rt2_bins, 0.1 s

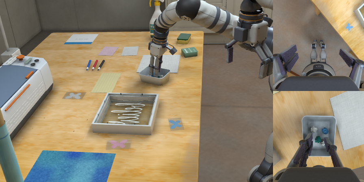R 234 -598 56, 7 -16 -98, -91 -41 0, 37. L 343 -1 308, 0 0 -100, 0 -100 0, 120. Camera 1111 598 773, -47 -74 -48, -82 57 -8

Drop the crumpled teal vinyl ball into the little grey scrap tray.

0 128 128 128 128 128 128 158 128 128 128 128 128 128 0
